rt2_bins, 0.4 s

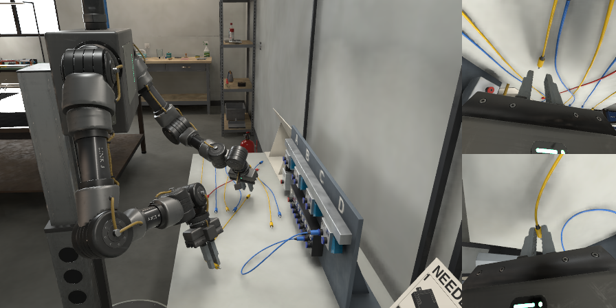R 349 -301 59, 26 -34 -90, 80 61 0, 12. L 552 170 53, 30 42 -86, -81 59 0, 24. Base. Camera 265 -1132 731, 15 92 -37, 99 -16 0

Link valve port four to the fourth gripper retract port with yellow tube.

0 128 128 128 128 128 128 255 127 127 117 128 128 130 200 128 128 128
